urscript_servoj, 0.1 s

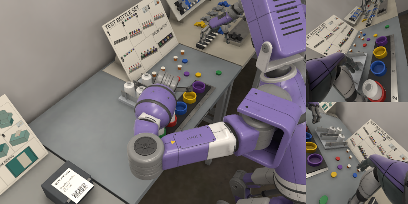R joints 88 91 -49 116 98 -63 -5, 448 -344 162, 0 -1 -100, 87 50 0, 96, tips 15 -12 123, 24 105 124, 6 106 125, -10 40 66. L joints 116 57 -88 129 -107 57 -152, 438 86 102, 0 0 -100, -66 76 0, 69, tips 15 -5 124, 24 -89 126, 7 -89 125, -10 -41 62. Torso joints 399. Base. Camera -17 792 922, 42 -58 -70, -81 -58 -1
servoj([1.5431, 1.5841, -0.8566, 2.0219, 1.7038, -1.0913, -0.0841]) # right
rq_move(0) # right
set_thumb([0.015, -0.012, 0.123]) # right
set_index([0.024, 0.105, 0.124]) # right
set_middle([0.006, 0.106, 0.125]) # right
set_ring([-0.010, 0.040, 0.066]) # right
servoj([2.0243, 1.0020, -1.5286, 2.2577, -1.8691, 0.9988, -2.6610]) # left
rq_move(72) # left
set_thumb([0.015, -0.005, 0.124]) # left
set_index([0.024, -0.089, 0.126]) # left
set_middle([0.007, -0.089, 0.125]) # left
set_ring([-0.010, -0.041, 0.062]) # left
set_torso([0.399])
set_base([0.000, 0.000, 0.0000])

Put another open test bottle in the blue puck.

servoj([1.5434, 1.5836, -0.8563, 2.0211, 1.7046, -1.0919, -0.0846]) # right
set_middle([0.005, 0.106, 0.125]) # right
servoj([2.0687, 0.8894, -1.5203, 2.0831, -1.8254, 1.0253, -2.6807]) # left
rq_move(67) # left
set_thumb([0.015, -0.004, 0.124]) # left
set_index([0.024, -0.090, 0.126]) # left
set_middle([0.007, -0.090, 0.125]) # left
set_ring([-0.010, -0.040, 0.066]) # left
set_base([0.000, 0.000, 0.0003])
